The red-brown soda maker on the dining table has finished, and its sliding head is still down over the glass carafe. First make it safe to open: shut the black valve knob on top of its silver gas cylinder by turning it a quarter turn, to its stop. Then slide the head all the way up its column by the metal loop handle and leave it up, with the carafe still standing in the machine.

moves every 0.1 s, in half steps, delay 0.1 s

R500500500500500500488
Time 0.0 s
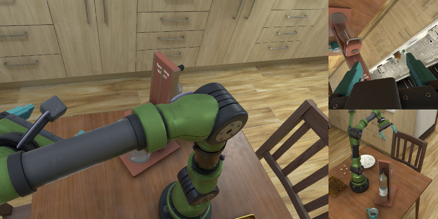C548 R458597319499558581410464525094e528567308

R512498511497502500500
R528494529493504503460
R547490548485506507460
R561488560479510510460
R566488566474512509460
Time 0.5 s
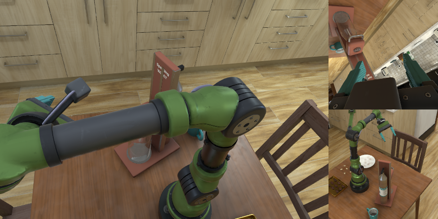C548 R466595327500564577412463531074e536566311

R566488563471514509467
R564488559471516509500
R560488557471516509500
R559488556471516509500
R558488553471518509500e541510514
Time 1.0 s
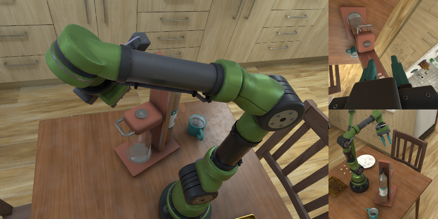C548 R483592344502582556422466552034e555568317

R557490552470518508500
R555492553470518508500
R557492555470518508500
R557494555471518507500
R559496556472518505500
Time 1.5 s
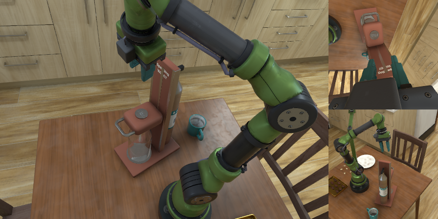C548 R499590358502595530434478572034e563570319

R562496558472518505500e494498501
R566498563473518503500e487496505
R567502564476516503500
R561504560479512502500
R547502548486508502500
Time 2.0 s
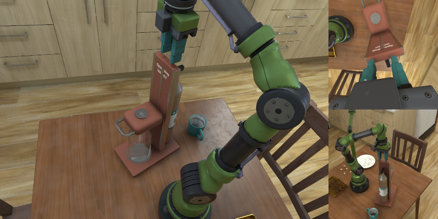C548 R517589375500600505448496585034e561569319

R530502531493504500500
R514500512498502499500
R502500501
hold
R500500500500500500494
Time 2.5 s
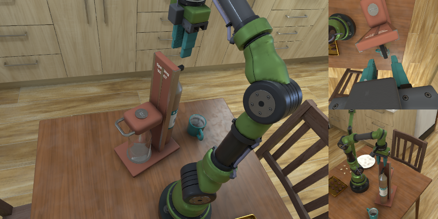C548 R522590380500600500450500587034e555568319

R500512500500494500500
R499532502500486500500
R499552502500482500500
R498566499500482500500
R498562499500488500500e546516508
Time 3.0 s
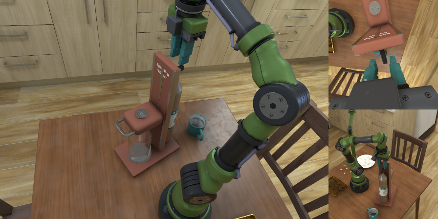C548 R522598380500600500442500581028e560569320

R500544500
R500524500
R500510500
hold
R500500500500500500472
